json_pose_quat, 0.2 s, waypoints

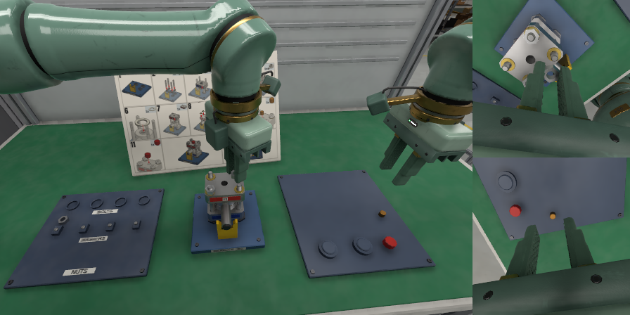R 469 -295 142, 0 0 -100, 100 8 0, 30. L 460 -1 152, 0 0 -100, -83 -56 0, 16. Base. Camera 185 -1 430, 75 0 -67, 0 -100 0
{"right": {"position": [0.469, -0.295, 0.142], "rotation": [0.000, -0.678, -0.735, 0.000], "gripper": 0.030}, "left": {"position": [0.460, -0.001, 0.152], "rotation": [0.000, -0.883, 0.469, -0.002], "gripper": 0.016}, "base": [0.000, 0.000, 0.000]}

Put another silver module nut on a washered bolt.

{"right": {"position": [0.469, -0.294, 0.142], "rotation": [-0.001, -0.677, -0.736, -0.001]}, "left": {"position": [0.461, -0.008, 0.133], "rotation": [0.000, -0.887, 0.461, -0.001], "gripper": 0.000}}
